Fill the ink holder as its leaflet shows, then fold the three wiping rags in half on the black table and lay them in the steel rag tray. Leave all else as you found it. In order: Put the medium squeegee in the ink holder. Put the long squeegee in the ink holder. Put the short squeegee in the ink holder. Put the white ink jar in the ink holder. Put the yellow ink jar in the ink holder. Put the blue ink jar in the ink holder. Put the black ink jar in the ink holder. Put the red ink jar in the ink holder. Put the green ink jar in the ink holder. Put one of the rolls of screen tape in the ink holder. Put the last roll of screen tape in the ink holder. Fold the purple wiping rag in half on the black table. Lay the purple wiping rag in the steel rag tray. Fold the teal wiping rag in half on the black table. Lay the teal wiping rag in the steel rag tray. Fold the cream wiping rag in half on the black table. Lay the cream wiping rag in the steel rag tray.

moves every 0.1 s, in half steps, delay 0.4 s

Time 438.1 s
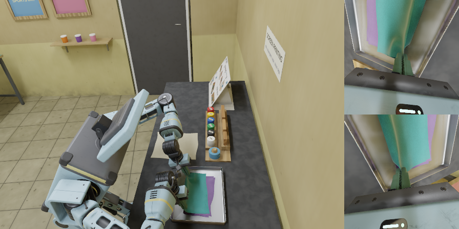C535 R495767434535593496593464487002e455718363 L502766485535593495407535513003e479696563

hold
L500500500500500498500
hold
hold
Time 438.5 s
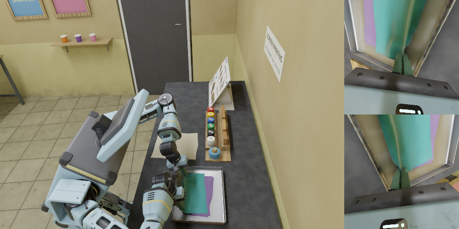C535 R493769435537593496592463487002e454720362 L500768485536593495408536512003e480697563

R500498500498500502514 L500498500500500502514
R498496500499500504515 L500496500501500504500
R496492503501500508500 L498494500501500508500
R494490503501500510510 L494490501501500510524
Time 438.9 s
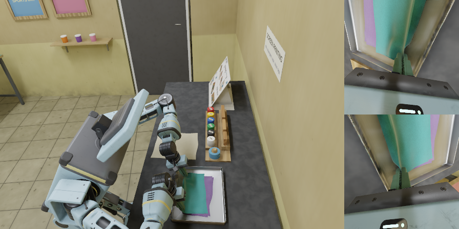C535 R493769434537593496592462487002e454720362 L500769485537593495408537512003e480697563

R494488501500500512500 L494488501501500510500
R494486501502500512510 L494486501502500512516
R494484501502502512500 L494486503502500512500
R494484499502502514507 L494484503502500512507
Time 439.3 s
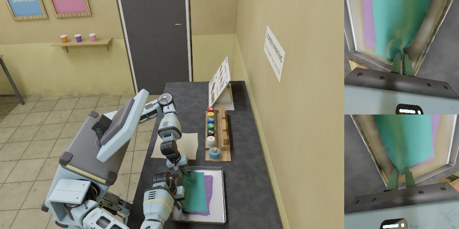C535 R492768435533594496593467487024e454719362 L499767485533594496406533513014e480696563

R496480499502500518500 L496482503502500516500
R499478496503500520508 L501478504502500518506
R505476491503500520500 L505476505503500520500
R507476489502500518512 L507476505503500520514
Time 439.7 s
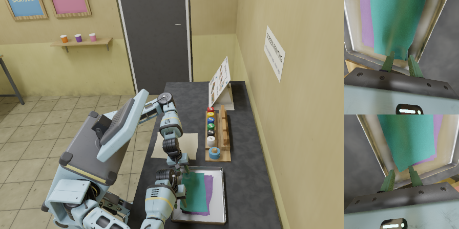C535 R491764435524597496596476487044e455717363 L498764486524597497404525513043e479695563

R510476487502500514500 L511476505502500516500
R512478484501500510512 L515478504504500512513
R512478482501500508500 L517478504503500510500e499486492
R512480482501500506503 L516480502501500508503
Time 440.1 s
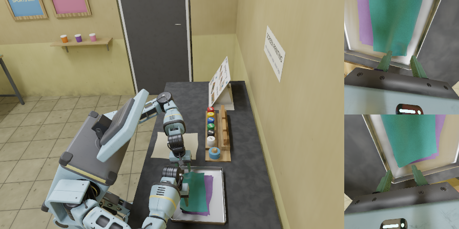C535 R491759433509600498599490486059e456715364 L498759487510599498401511513057e479694564

R510484487501500504500 L512486502
R507488491 L508490503500500502500
R503494496500500502500
hold
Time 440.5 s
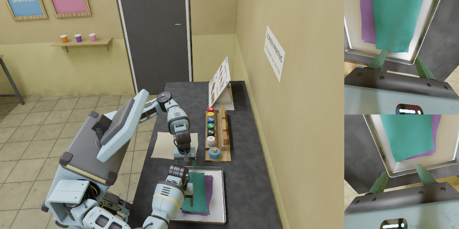C535 R493755430502600500599498486080e456713364 L501754488501600500401501513080e479693562

hold
hold
B500501500
B499503500
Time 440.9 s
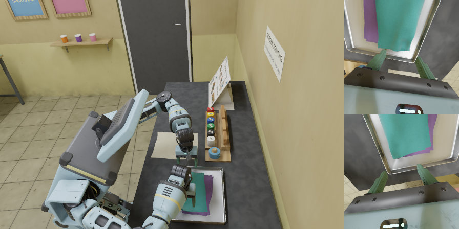C535 R495752428500600500599500486080e455712364 L503753488500600500401500513080e479692562

B498506500
B498510500
B497513500
B496516500
B495519500
B495522499
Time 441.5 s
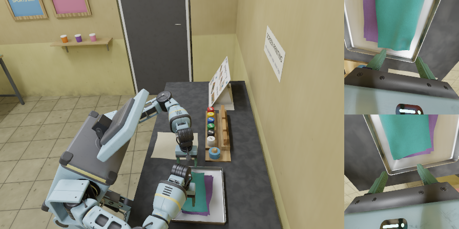C535 R494752429500600500599500486080e455712365 L503753489500600500401500513080e479692563

B494525499
B494527500
B493529500
B492531500
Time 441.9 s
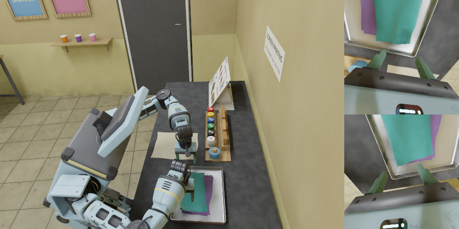C535 R494752437500600500599500486080e454712372 L502753496500600500401500513080e478692570

B492533500
B492535500
B492536499
B491537499
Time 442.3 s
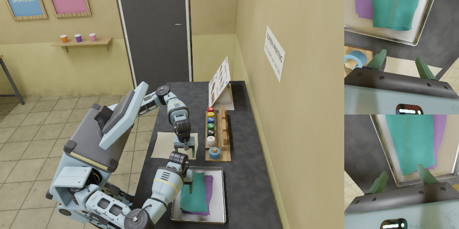C535 R492752449500600500599500486080e453712384 L501753508500600500401500513080e477692582

B491538500
B491538500
B491538499
B490538499
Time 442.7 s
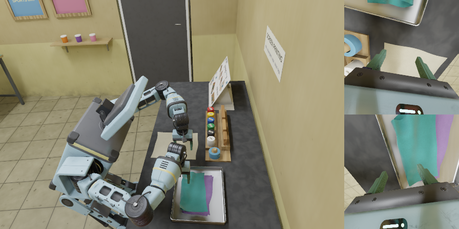C535 R491752464500600500599500486080e452712400 L499753524500600500401500514080e476692597

B491538500
B491537500
L502500500 B491536500
B492535499
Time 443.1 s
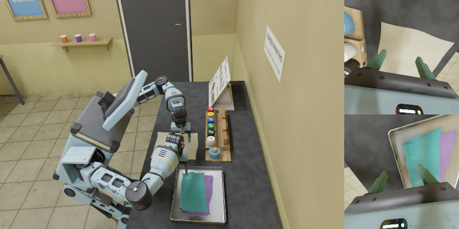C535 R489752481500600500599500486080e450712417 L498753541500600500401500514080e474692615

B492534499
B492532500
B493529500
B494527500
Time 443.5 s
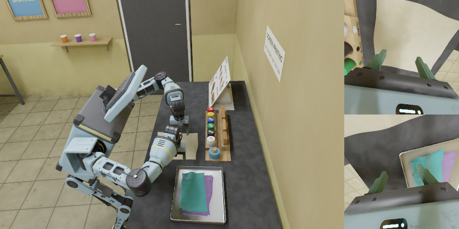C535 R488752496500600500599500486080e448712434 L496753556500600500401500514080e472692631

B494525500
B494522500
B495519499
B496516499
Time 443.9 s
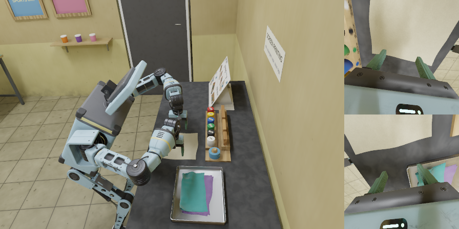C535 R486752513500600500599500486080e446712448 L494753573500600500401500514080e471692646

B497514500
B498511500
B499507500
hold
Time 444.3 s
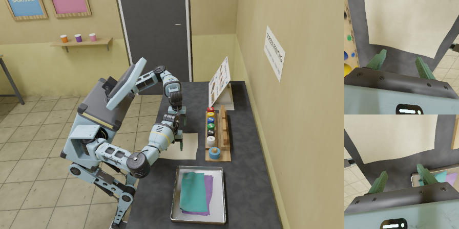C535 R485752523500600500599500486080e445712458 L493753583500600500401500514080e470692656

hold
hold
hold
hold
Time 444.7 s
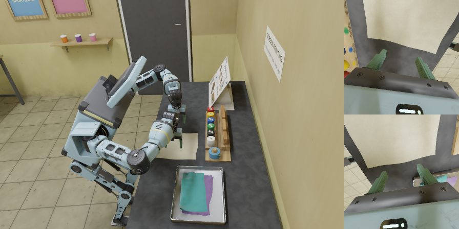C535 R484752528500600500599500486080e445712463 L493753588500600500401500514080e470692661

hold
hold
R498506500 L498506498
R498512502 L497512496
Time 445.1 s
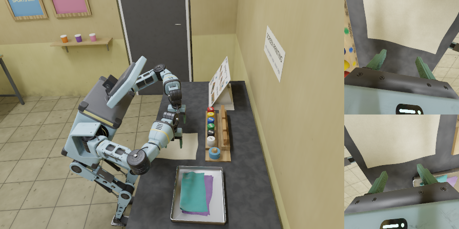C535 R484752528500600500599500486080e445712463 L493753587500600500401500514080e470692661

R497520505 L493520493
R495530505 L490528489
R491538505 L488536488
R489542508 L488540488
R489542510 L490540487
